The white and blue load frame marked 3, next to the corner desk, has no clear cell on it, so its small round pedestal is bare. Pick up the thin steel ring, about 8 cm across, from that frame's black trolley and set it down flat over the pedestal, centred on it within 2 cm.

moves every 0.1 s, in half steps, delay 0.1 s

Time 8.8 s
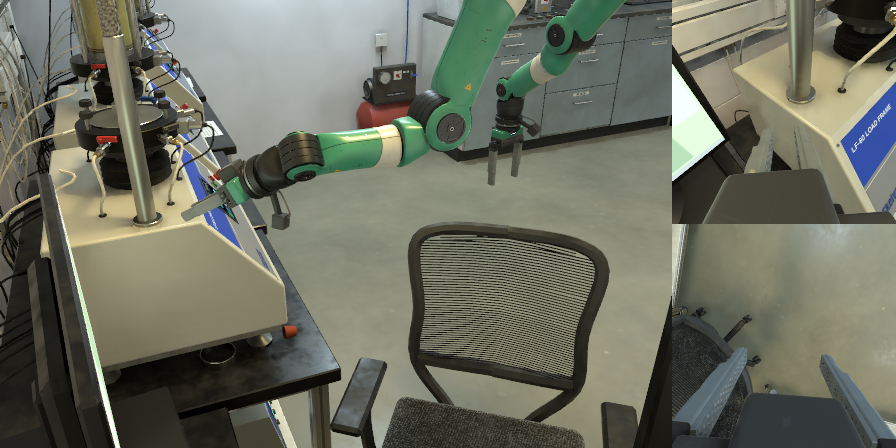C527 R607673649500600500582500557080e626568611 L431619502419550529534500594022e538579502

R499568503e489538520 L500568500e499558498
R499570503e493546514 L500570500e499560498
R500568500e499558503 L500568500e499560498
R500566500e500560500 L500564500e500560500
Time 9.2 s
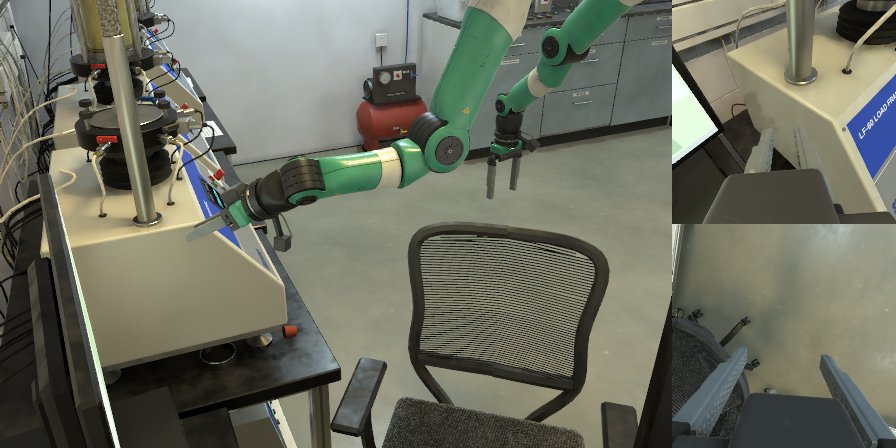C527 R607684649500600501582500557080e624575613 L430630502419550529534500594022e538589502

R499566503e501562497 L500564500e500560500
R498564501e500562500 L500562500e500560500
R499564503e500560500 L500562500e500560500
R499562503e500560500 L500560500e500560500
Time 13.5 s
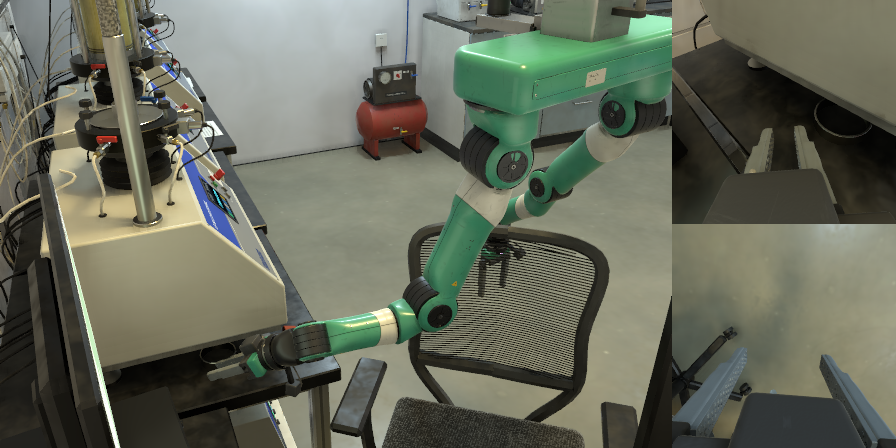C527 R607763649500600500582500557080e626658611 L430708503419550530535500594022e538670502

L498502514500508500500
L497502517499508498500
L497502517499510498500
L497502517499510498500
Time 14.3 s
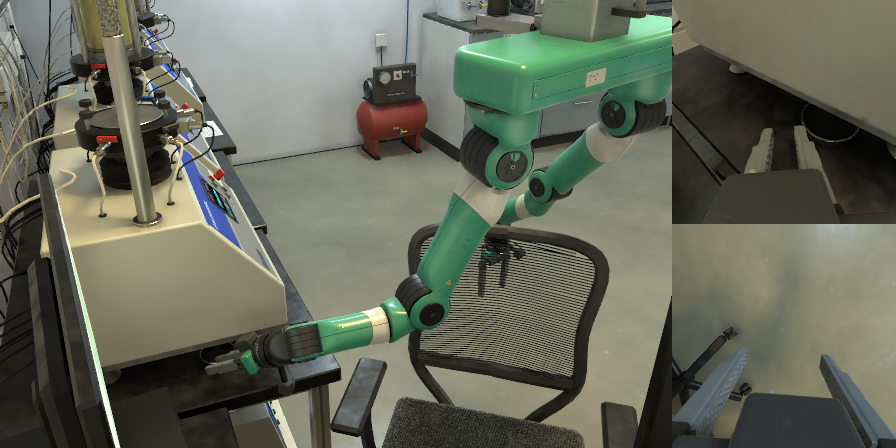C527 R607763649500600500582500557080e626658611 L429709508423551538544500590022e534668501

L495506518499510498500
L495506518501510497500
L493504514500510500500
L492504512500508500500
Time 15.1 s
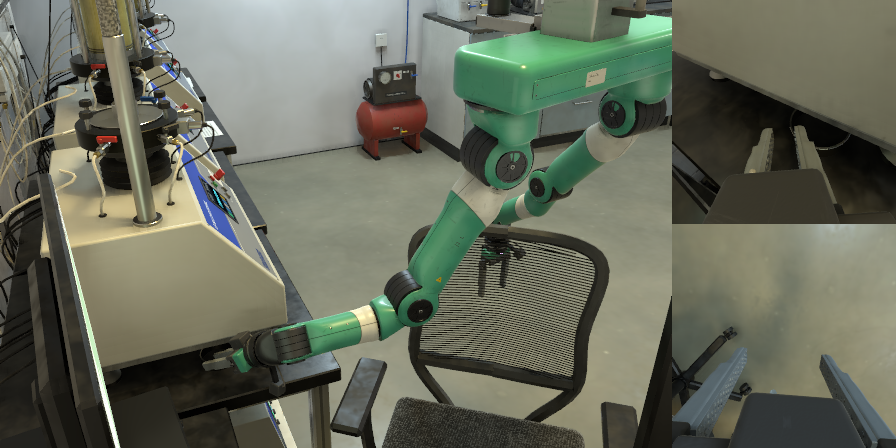C527 R607763649500600500582500557080e626658611 L426710513428552546554500584022e528665500

L496504515499508498500
L493506514499508498500
L493506514
L492506512499504498500
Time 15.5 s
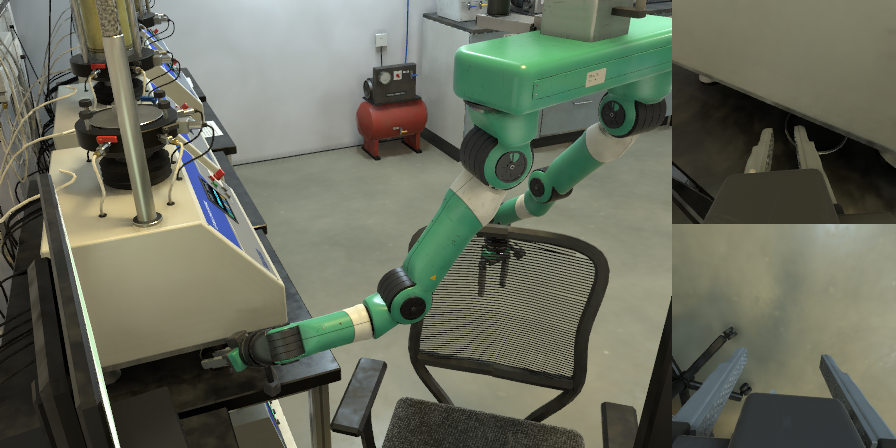C527 R607763649500600500582500557080e626658611 L425711515431553549558500582022e525663500

L493508510
L493508508499502498500
L493508508498502496500
L491508509
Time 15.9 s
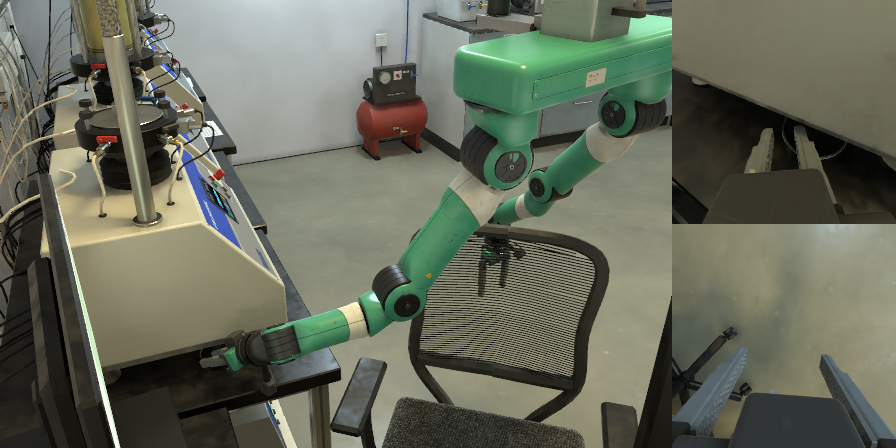C527 R607763649500600500582500557080e626658611 L424712517432553550559500581022e523661500

L491508509497502497500
L490508507
L490510507497502499500
L491510509499502498500
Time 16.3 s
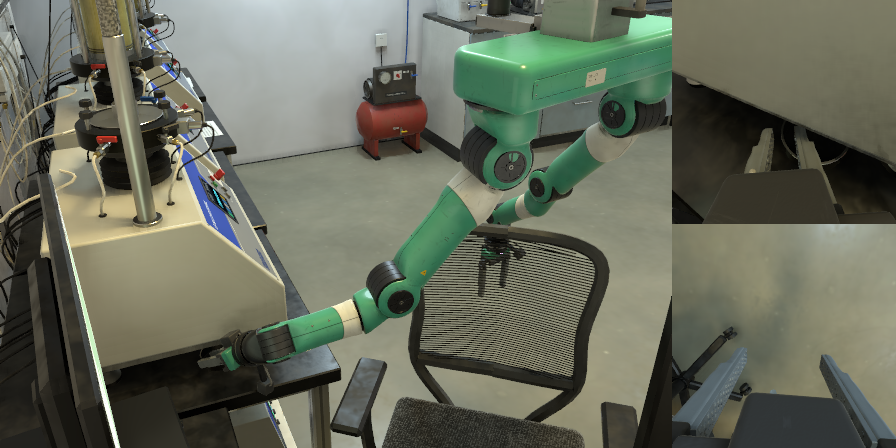C527 R607763649500600500582500557080e626658611 L423713518433555550560500580022e520659500

L491510509499502498500
L490510507498502496500
L489510505
hold
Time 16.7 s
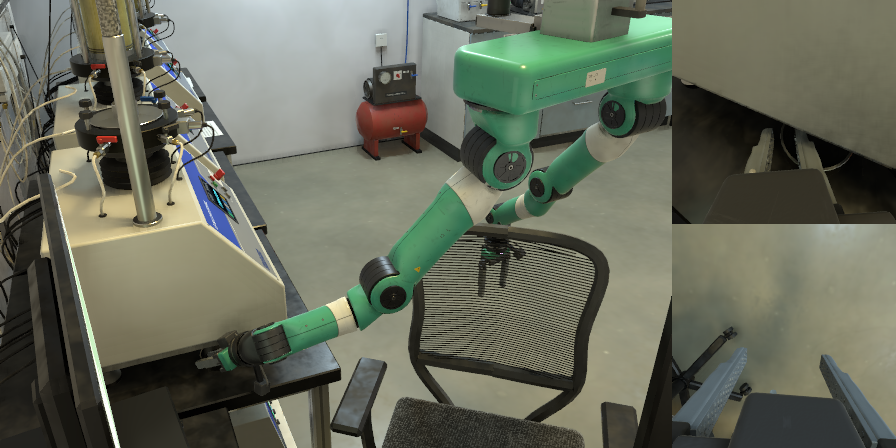C527 R607763649500600500582500557080e626658611 L421715520434556551561500579022e516657500

hold
hold
hold
hold
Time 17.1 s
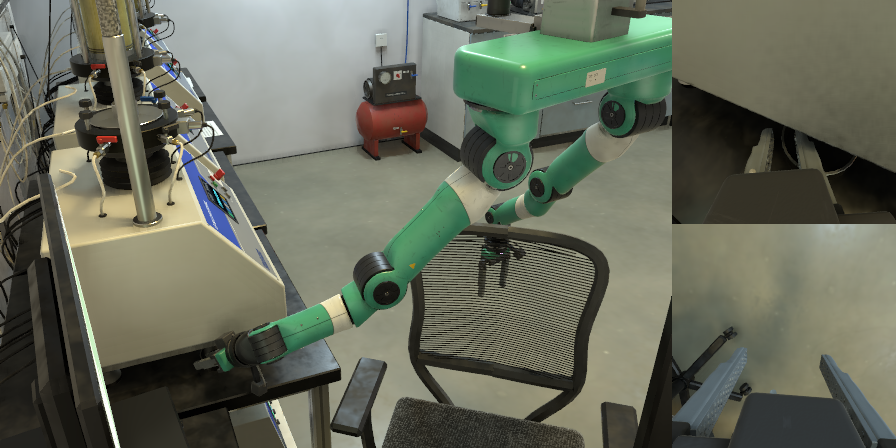C527 R607763649500600500582500557080e626658611 L420716520435557551561500579022e514654500

L501502502500500500478
L503504501
hold
L502504499
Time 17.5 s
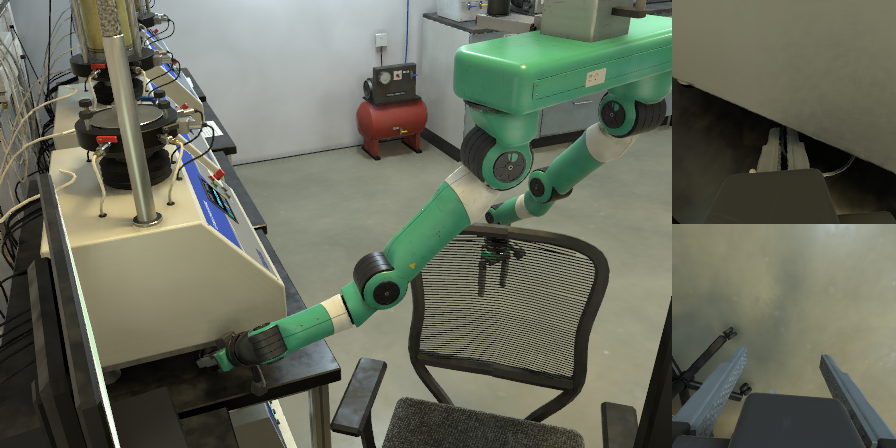C527 R607763649500600500582500557080e626658611 L420716520435557551561500579006e514654500

hold
hold
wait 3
L508502494
L512498488499498498500
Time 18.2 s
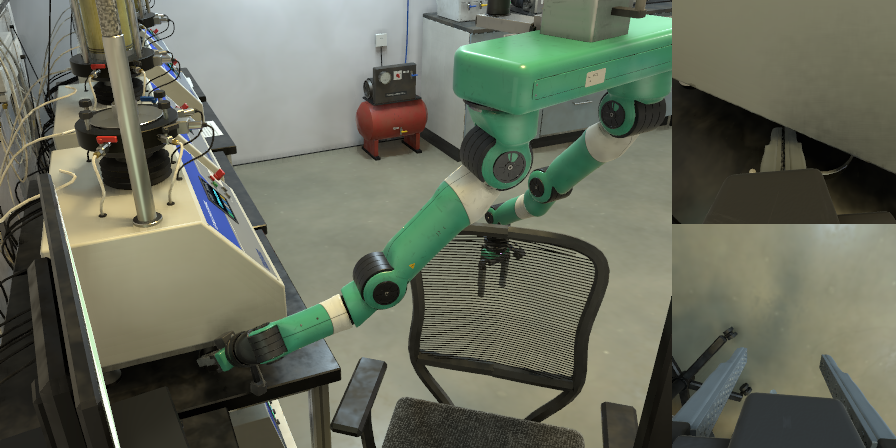C527 R606763649500600500582500557080e626658611 L420715520435556551561500579001e514654499

L519496478499496498500
L521496473500492500500
L519494469498488501500
L520494467498486501500
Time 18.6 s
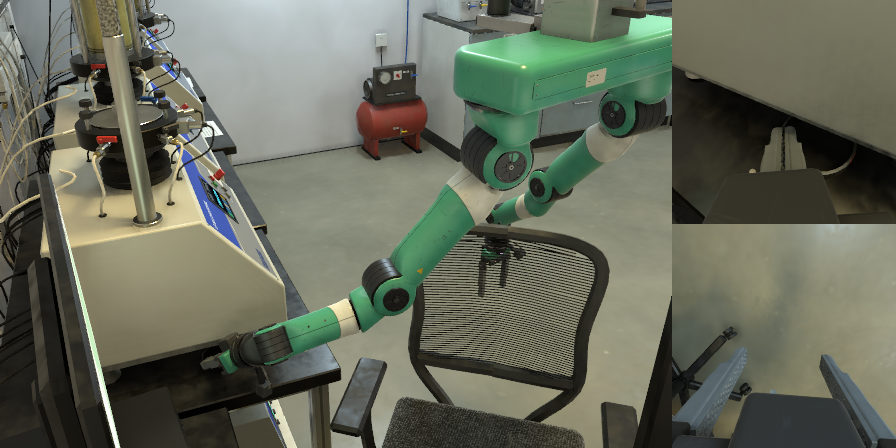C527 R607763649500600500582500557080e626658611 L423715517434557549559500581001e518658499

L523494463500484500500
L527496462500482500500
L527496462500480500500
L528496461500480500500
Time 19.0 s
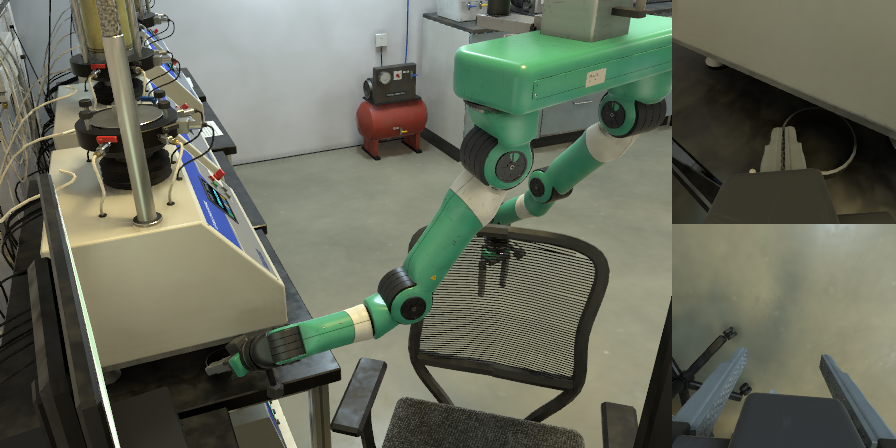C527 R607763649500600500582500557080e626658611 L427714511430557542552500586001e526663500

L526494460501480502500
L525490458502480504500
L527486457502478504500
L527480457502478504500
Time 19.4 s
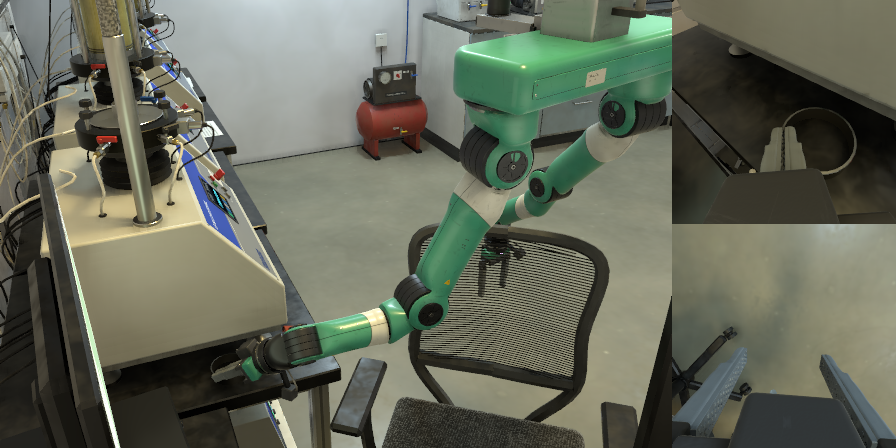C527 R607763649500600500582500557080e626658611 L431713504425557534542500591001e533668501

L528476459502478504500
L525470463502478505500
L520468467502478505500
L515466474501478506500
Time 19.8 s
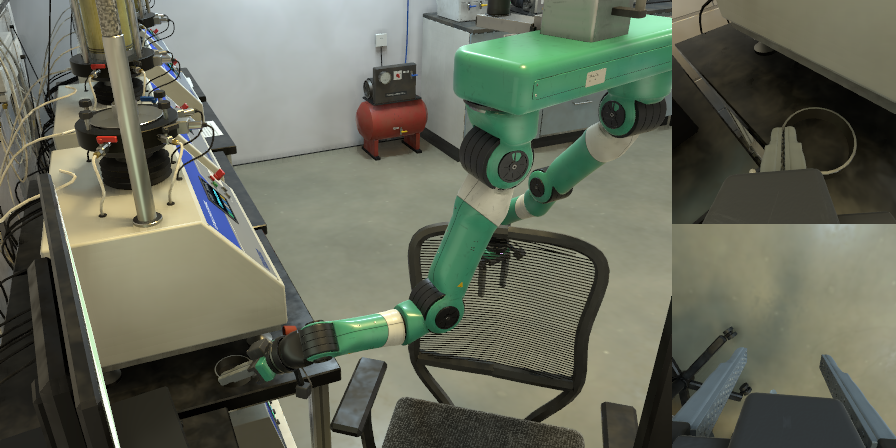C527 R607763649500600500582500557080e626658611 L435709498420555525530500595001e541671502

L510462482501480508500
L505460491501484508500
L502456495502486510500
L503454497500488511500
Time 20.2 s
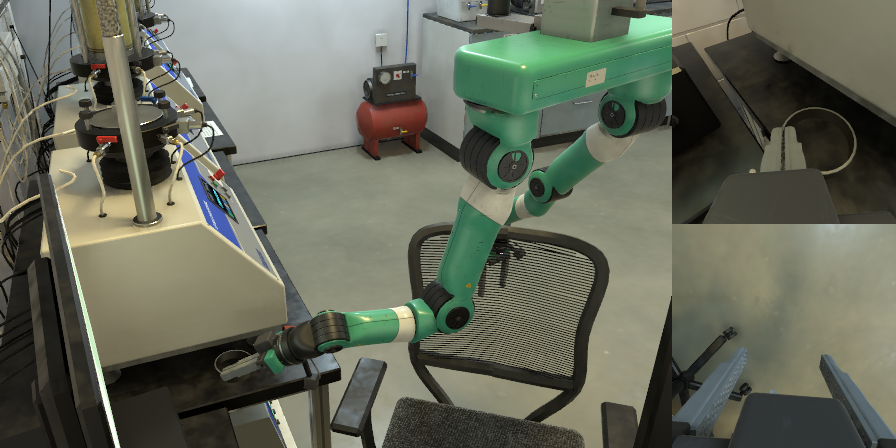C527 R607763649500600500582500557080e626658611 L437703495416551517520501598001e546673504

L501450497501488513500
L502450499501488513500
L502448499503488512500
L499444498502490510500
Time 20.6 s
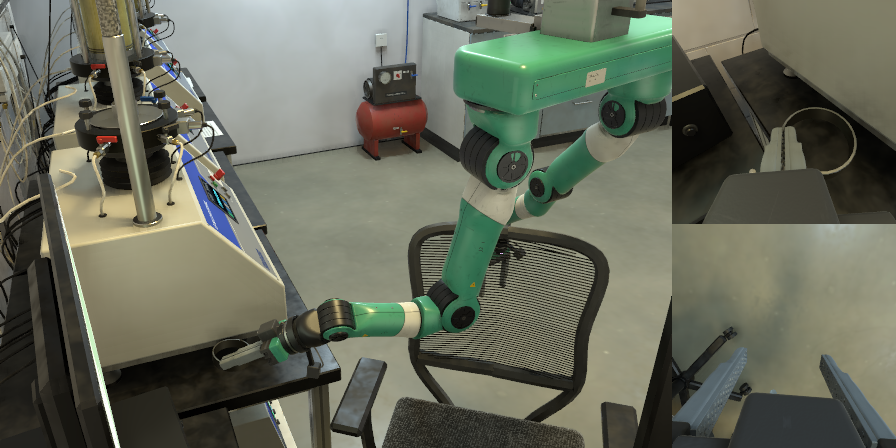C527 R607763649500600500582500557080e626658611 L438696495412546511513501599001e549673506

L500442496502490510500
L503442497500490511500
L503446497500490511500
L501448497501492508500
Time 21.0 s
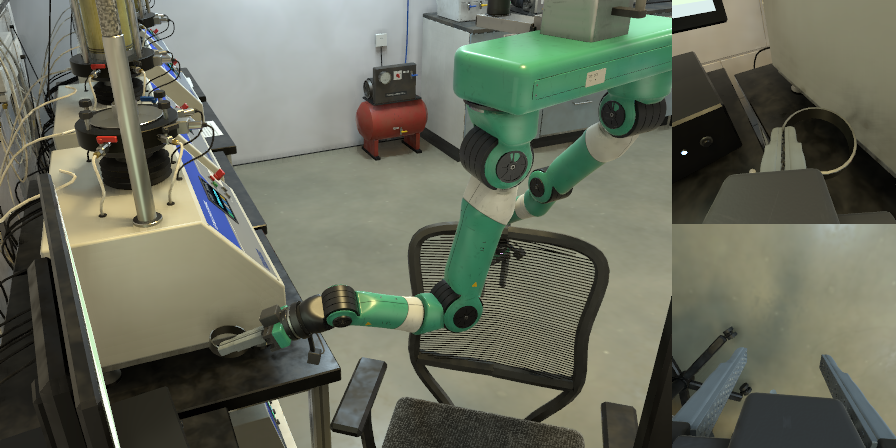C527 R607763649500600500582500557080e626658611 L438686494409541506507501600001e551674507

L499450498501492508500
L497450499501492508500
L499454498501492508500
L501460497501494506500
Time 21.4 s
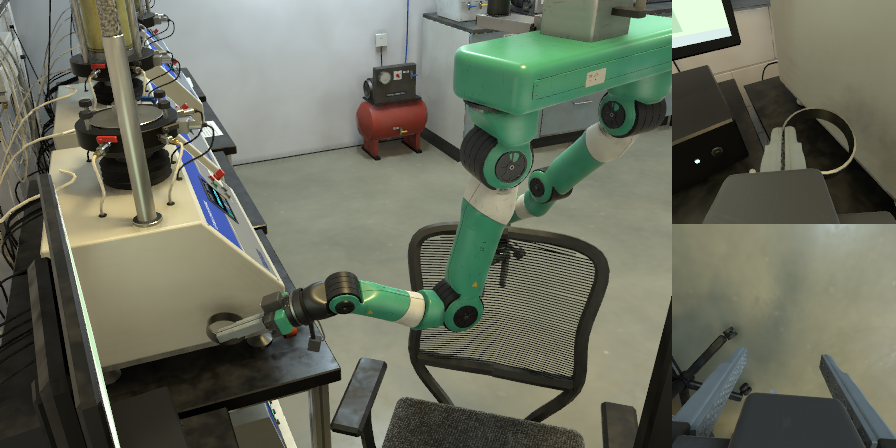C527 R607763649500600500582500557080e626658611 L438678494407537502502501600001e551674507

L501470497
hold
hold
hold
